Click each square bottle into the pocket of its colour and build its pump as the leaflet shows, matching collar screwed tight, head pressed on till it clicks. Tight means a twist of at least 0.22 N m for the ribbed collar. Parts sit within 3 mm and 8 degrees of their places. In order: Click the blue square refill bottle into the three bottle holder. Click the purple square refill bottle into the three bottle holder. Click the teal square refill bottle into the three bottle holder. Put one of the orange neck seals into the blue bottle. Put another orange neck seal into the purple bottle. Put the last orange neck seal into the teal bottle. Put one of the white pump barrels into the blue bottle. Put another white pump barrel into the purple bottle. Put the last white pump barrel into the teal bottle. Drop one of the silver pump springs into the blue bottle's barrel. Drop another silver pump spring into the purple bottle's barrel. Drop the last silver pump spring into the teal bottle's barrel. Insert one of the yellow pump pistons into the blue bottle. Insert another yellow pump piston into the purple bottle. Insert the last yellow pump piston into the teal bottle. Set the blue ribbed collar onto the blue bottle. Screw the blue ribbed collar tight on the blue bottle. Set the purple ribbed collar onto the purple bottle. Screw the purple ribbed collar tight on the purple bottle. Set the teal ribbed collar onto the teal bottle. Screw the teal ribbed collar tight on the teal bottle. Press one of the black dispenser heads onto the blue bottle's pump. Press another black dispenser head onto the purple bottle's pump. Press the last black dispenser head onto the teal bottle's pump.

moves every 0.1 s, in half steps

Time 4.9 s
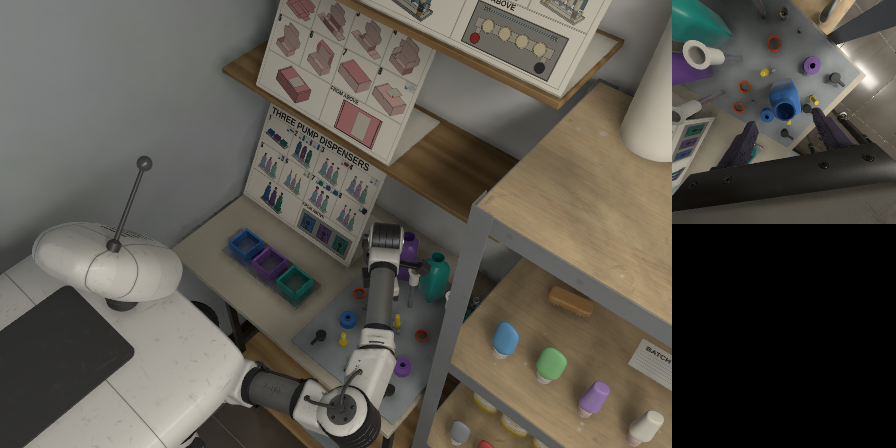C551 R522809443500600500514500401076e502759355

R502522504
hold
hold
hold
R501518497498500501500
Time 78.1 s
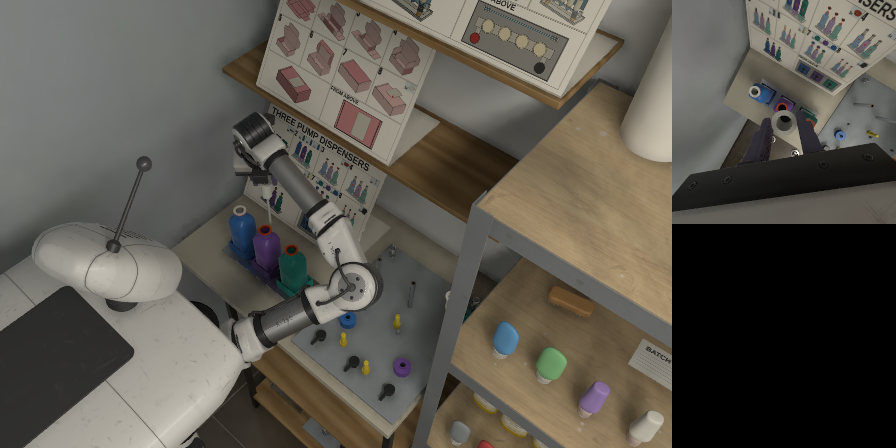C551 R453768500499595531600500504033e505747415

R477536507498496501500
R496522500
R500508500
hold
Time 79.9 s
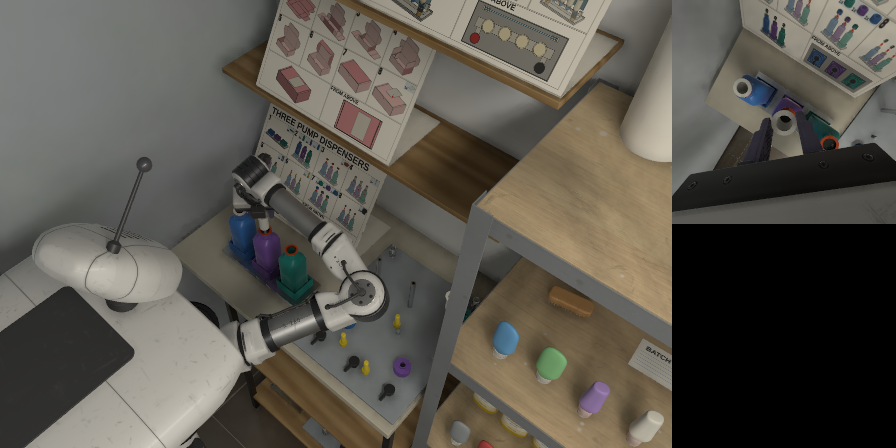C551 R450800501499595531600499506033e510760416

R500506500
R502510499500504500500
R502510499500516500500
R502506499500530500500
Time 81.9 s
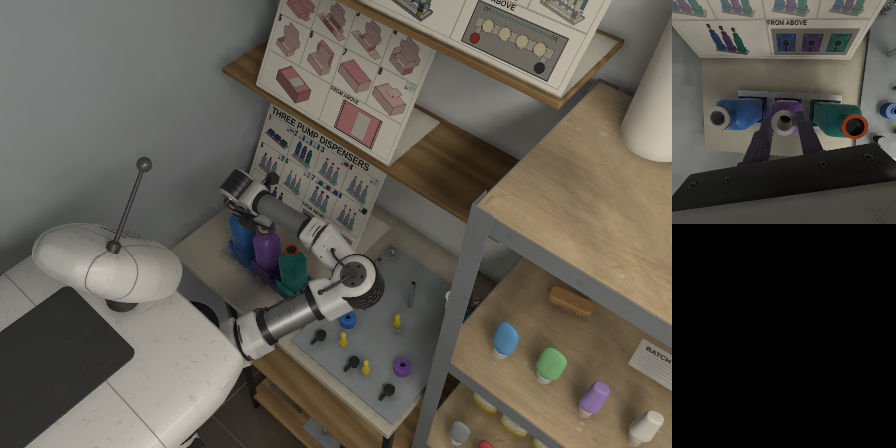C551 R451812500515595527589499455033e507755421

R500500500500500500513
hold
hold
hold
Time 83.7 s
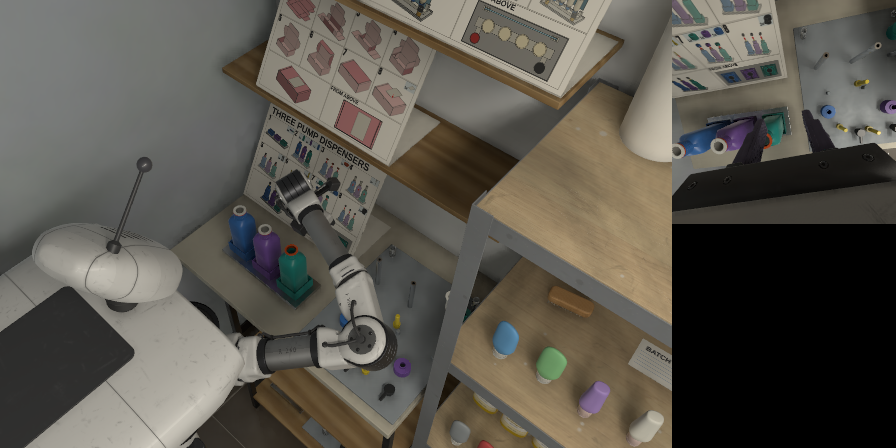C551 R488797483519595523578499438050e511756386

R598498451500516500500
R599500452500516500500
R599500452500516500500
R599502452499516498500
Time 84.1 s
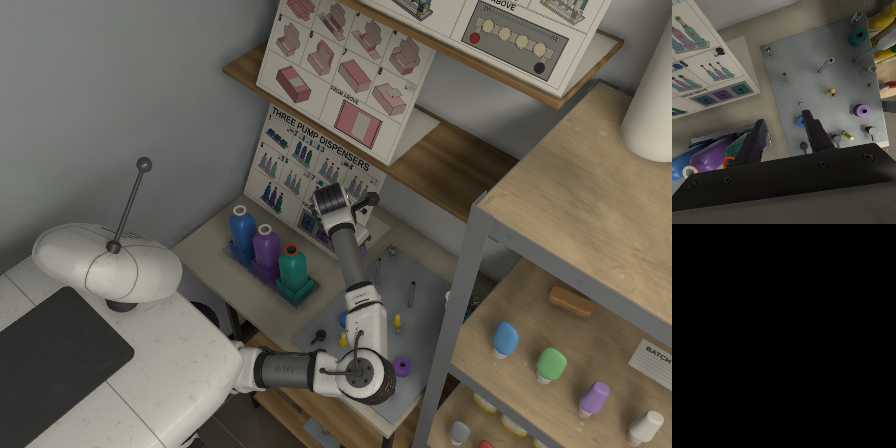C551 R509797473521595521570500429050e509760373

R598502451499516498500
R599504452500516500500
R597504453500516500500
R597506453499516498500
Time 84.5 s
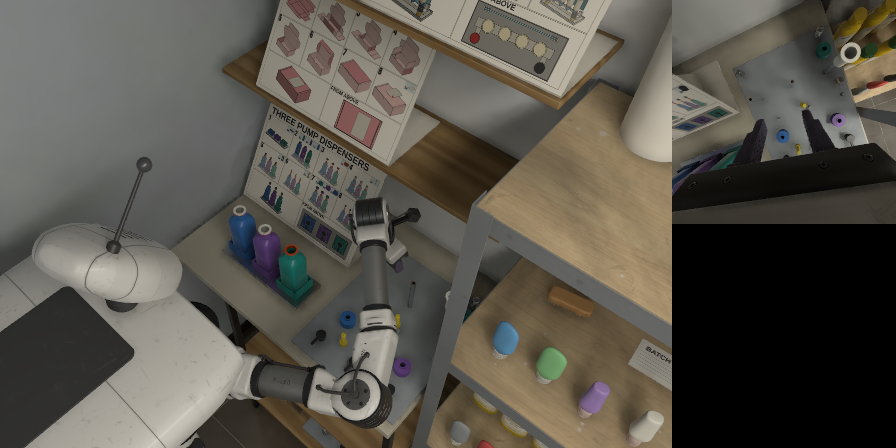C551 R530798462524595518562500421050e507763364

R598510455499516498500
R599516457500516500500
R597524458500514500500
R590536466502512499500
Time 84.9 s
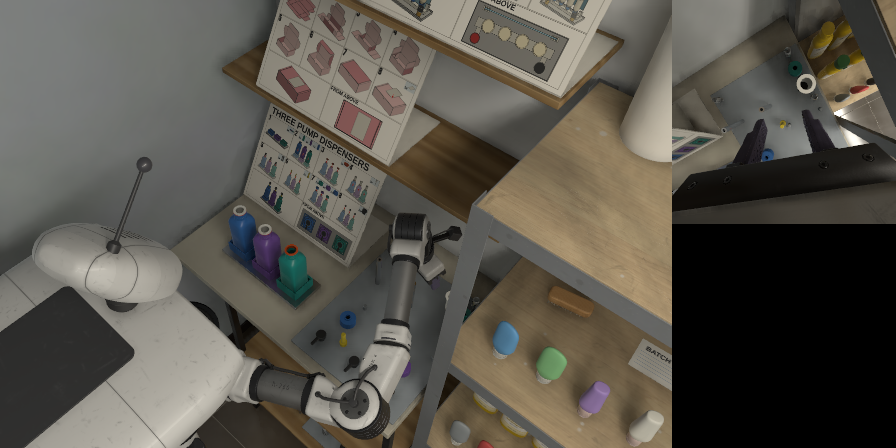C551 R551801453525596515553500415050e507766361

R580546476501512497500
R555546488
R528536497
R510520502
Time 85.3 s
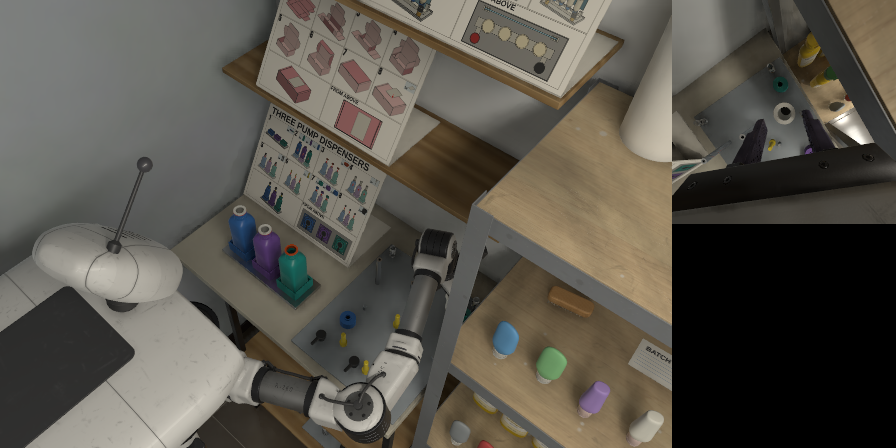C551 R563810450527595514548499412050e508771362

hold
hold
hold
R502512504
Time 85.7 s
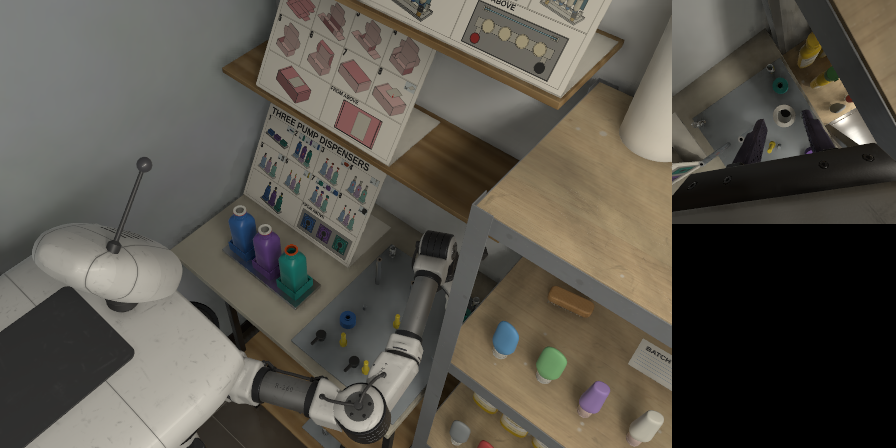C551 R563811450527595514548499412050e508771362

R504524504498502501500
R506526504
R506520504
hold
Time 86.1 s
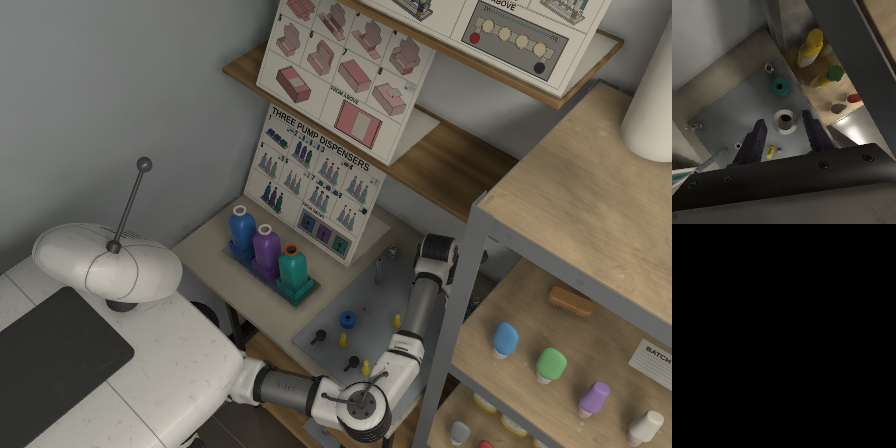C551 R565816451527595513547499412050e509773363

hold
R500500500
R500500500502500499460
R500500500500500500460
R500500500500500500460
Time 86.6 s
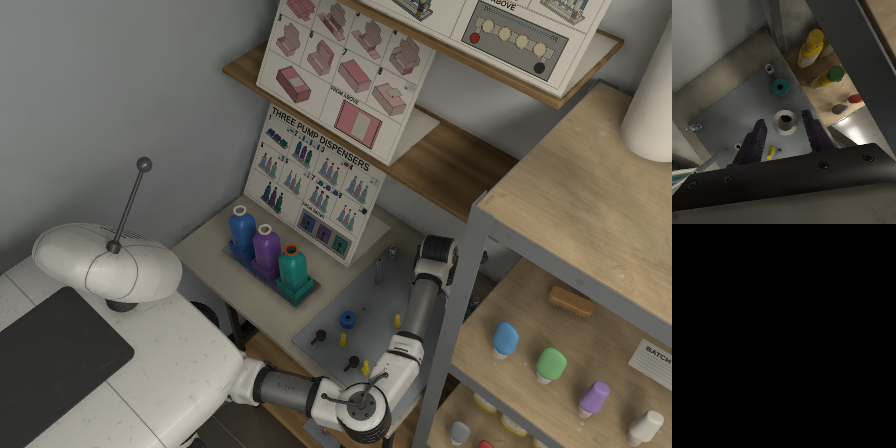C551 R565816451527595513547499412050e509774363

hold
R500500500500500500463
hold
hold
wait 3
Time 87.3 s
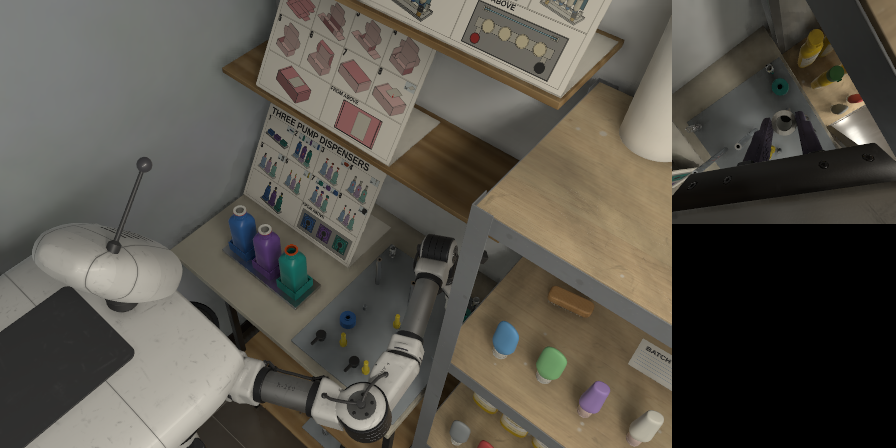C551 R565816451527595513547499412032e509773363

R498478501
R498450501
R498424501e499466512
R498410501e499460516
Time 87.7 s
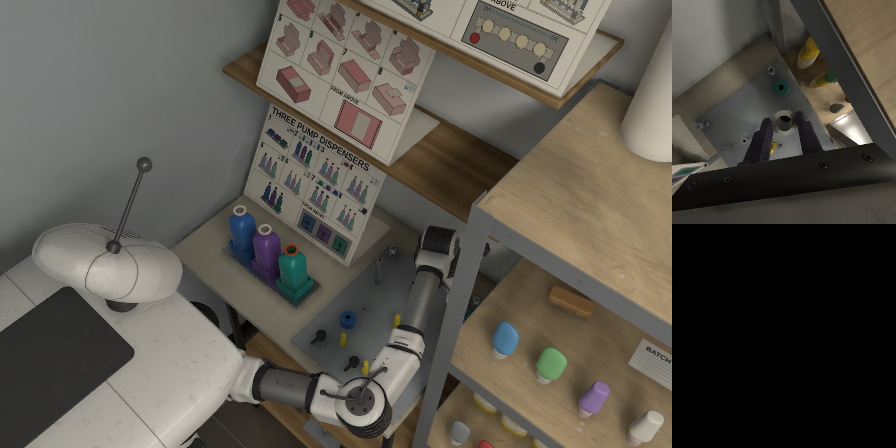C551 R564807451527595513547499412032e509769364

R500404500e498456519
R498410501
R495430498501500497500
R487448497504496494500
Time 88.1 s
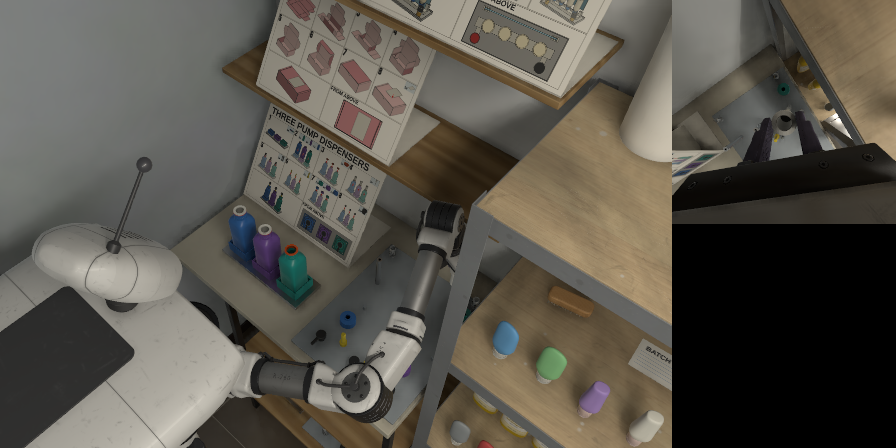C551 R564789451528595513547499412032e508761367

R469458496506488490500
R448460499510480488500
R422460510511472490500
R404462523508466494500
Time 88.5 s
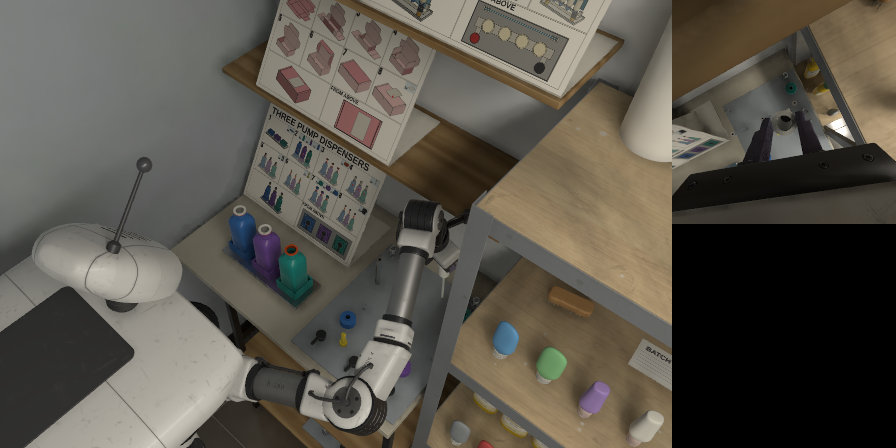C551 R553780451532592524559500419032e504759359

R394466533504464496500
R392470539504464498500
R391472541501462502500
R390474544499462503500
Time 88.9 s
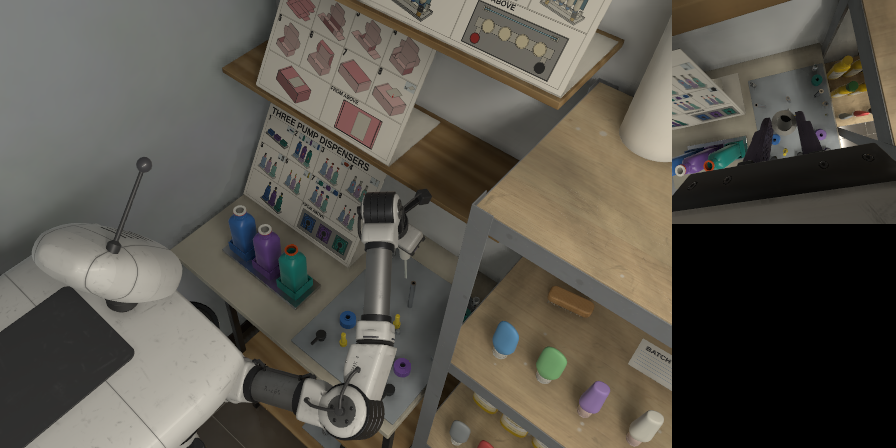C551 R531773459527590534578501437032e503758358

R391476546499462503500
R389478547499462503500
R389480547500464504500
R391480546497466504500
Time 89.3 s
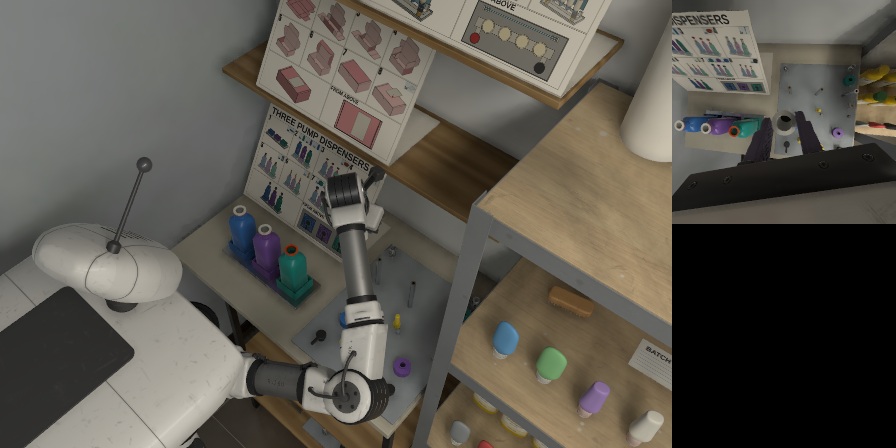C551 R508768468515591539592502460032e505756365

R391482546497468504500
R391484546496468502500
R391490546495474503500
R395496544492482502500
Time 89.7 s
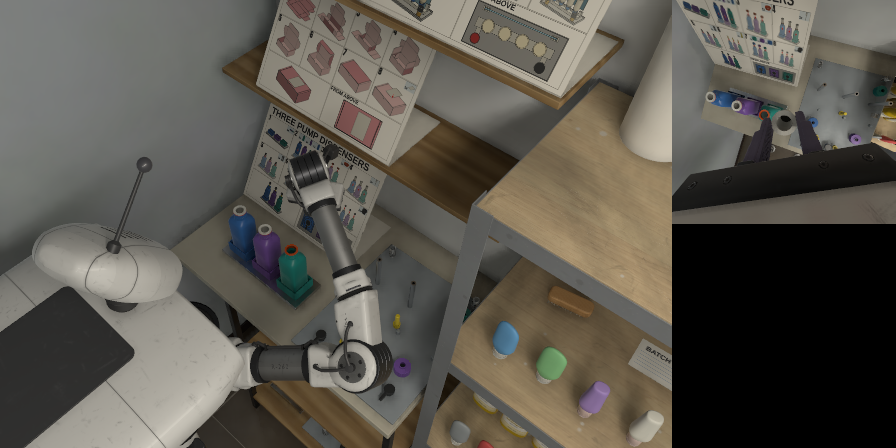C551 R485765478506592538598502481032e507750378

R408516540488500499500e497462575
R424532531486518498500e496470576
R454540519488520499500e496482554
R480536510494516501500
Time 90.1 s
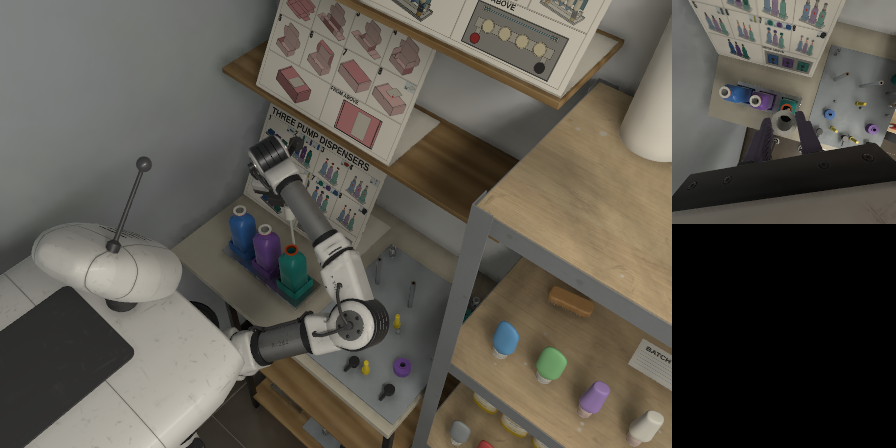C551 R469770484509595529597499474032e506744393

R496520502
R500506500500502500500
hold
hold
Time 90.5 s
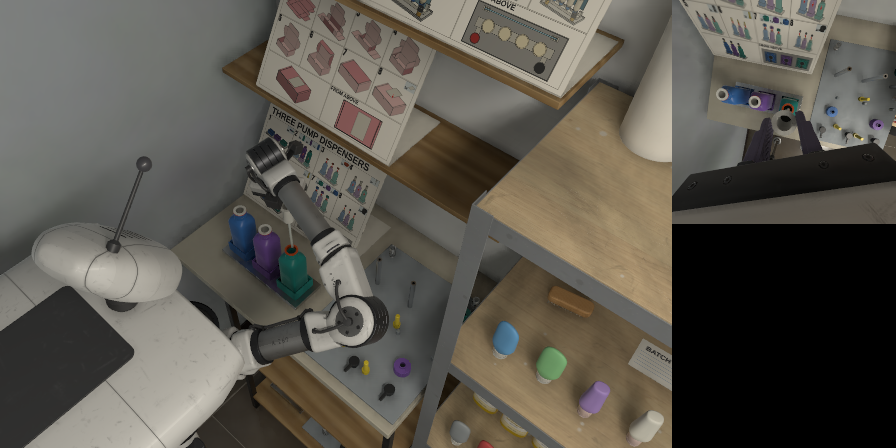C551 R468773485510595528596499471032e506743393

R500504500502500499500
R500512500
R500542500
R500576500
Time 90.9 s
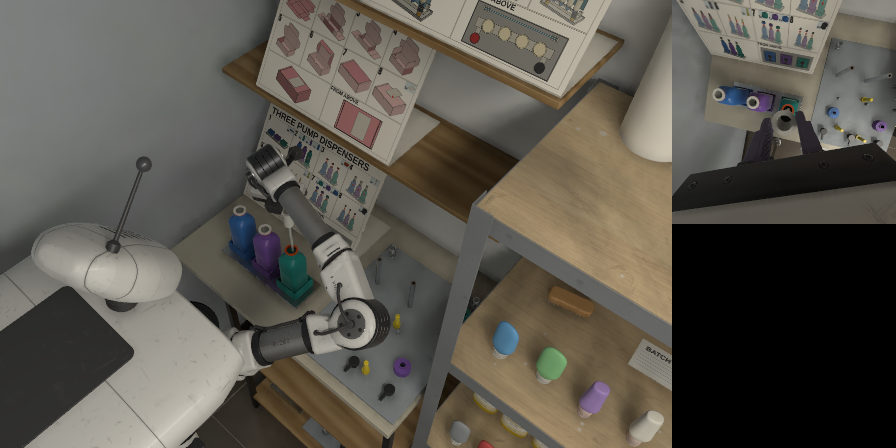C551 R468779485510595529596499471032e507745393

R502598499
R502600499
R500580500
R497554499501500502500
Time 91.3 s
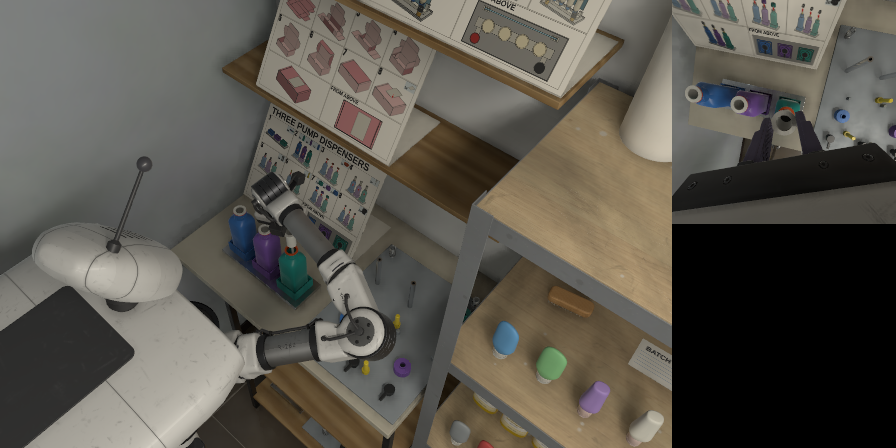C551 R468798484510595529596499471032e510753392

R497526499
R500508500
hold
hold
R500504500
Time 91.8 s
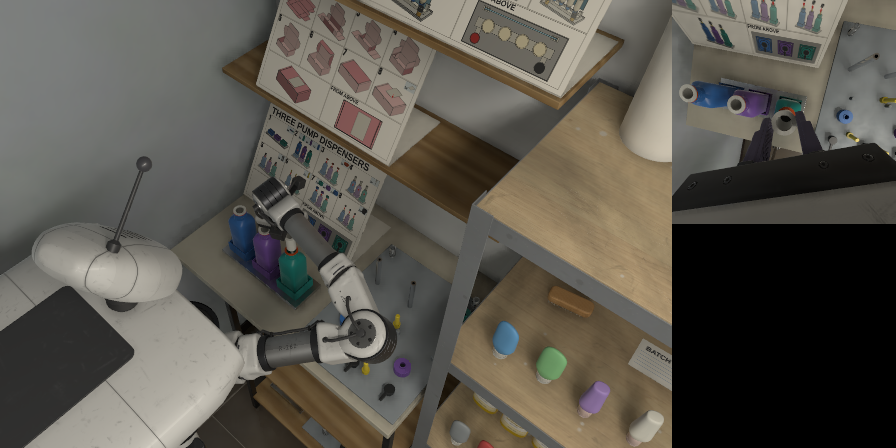C551 R468800484509595529596500471032e511755391

R500510500500502500500
R500510500500516500500
R501506502500530500500
R500504500500536500500
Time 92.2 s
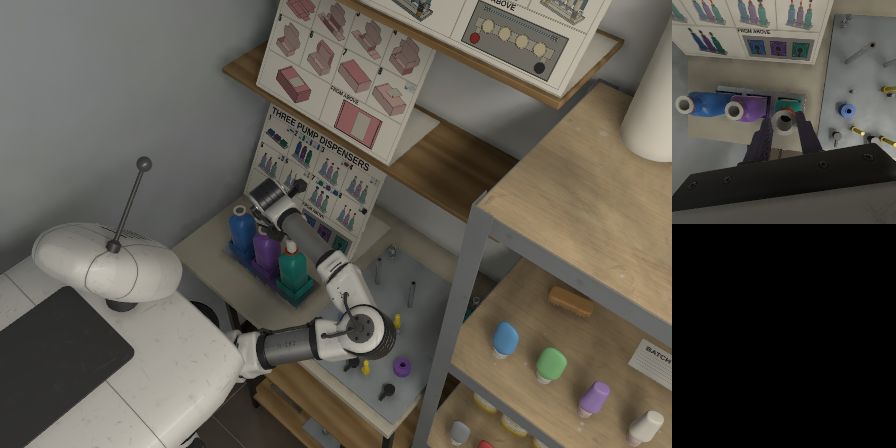C551 R468802485513595528591500458032e510753393

R502504499500538500500e496488520
R502504499500538500500e501504529
R502506499500536500500
R502510499499534498500
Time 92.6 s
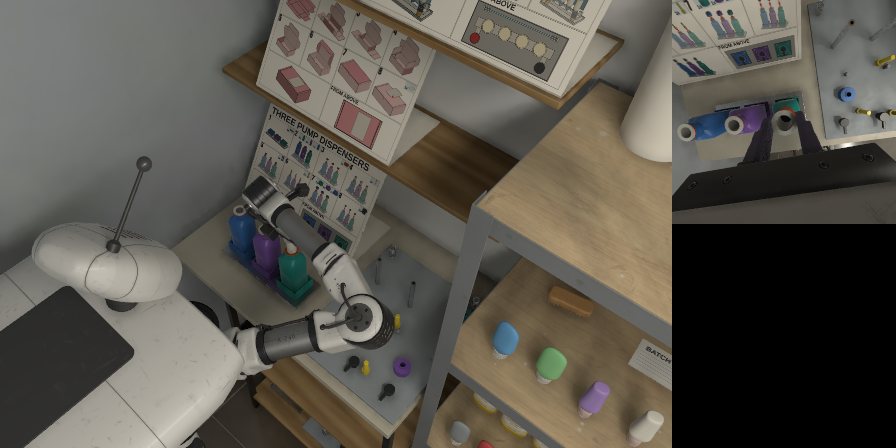C551 R468803484520595523576500435032e510752397

R500516500499528498500
R500522500500516500500
R500528500
R500530500
